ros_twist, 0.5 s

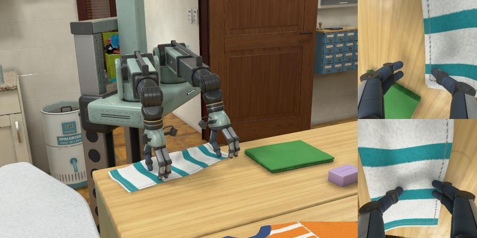R 300 -532 868, 0 0 -100, 85 -52 1, 59, tips 0 -38 145, 12 38 147, -12 38 146. L 476 -350 880, 27 -16 -95, -81 49 -31, 57, tips 0 37 145, 12 -37 147, -12 -37 147. Camera 853 -1560 1404, -39 87 -30, 92 40 -4

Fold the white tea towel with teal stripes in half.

right_twist: {linear: {x: -0.007, y: 0.005, z: 0.000}, angular: {x: 0.00, y: -0.01, z: 0.04}}
right_gripper: {position: 0.057}
right_thumb: {thumb_x: 0.000, thumb_y: 0.000, thumb_z: 0.000}
right_index: {index_x: 0.000, index_y: 0.000, index_z: 0.000}
right_middle: {middle_x: 0.000, middle_y: -0.002, middle_z: -0.001}
left_twist: {linear: {x: -0.015, y: 0.014, z: -0.001}, angular: {x: 0.01, y: 0.01, z: 0.05}}
left_gripper: {position: 0.060}
left_thumb: {thumb_x: 0.000, thumb_y: 0.003, thumb_z: 0.000}
left_index: {index_x: 0.000, index_y: 0.000, index_z: 0.000}
left_middle: {middle_x: 0.000, middle_y: 0.000, middle_z: 0.000}
